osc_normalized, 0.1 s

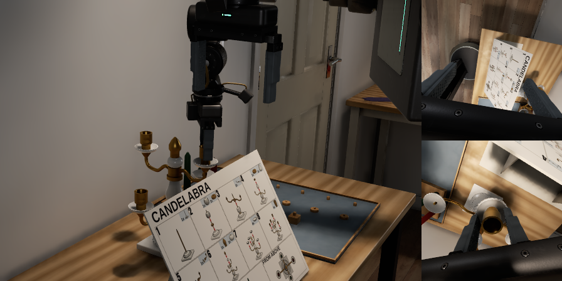R 483 -127 1063, 0 0 -100, -22 98 0, 39. L 419 294 1308, 0 0 -100, 87 -50 0, 110. Camera 399 1167 1507, 5 -95 -31, -100 -7 3

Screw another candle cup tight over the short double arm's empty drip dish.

[0.000, 0.000, 0.000, 0.000, 0.000, 0.000, 0.21, 0.000, 0.000, 0.000, 0.000, 0.000, 0.000, -1.00]
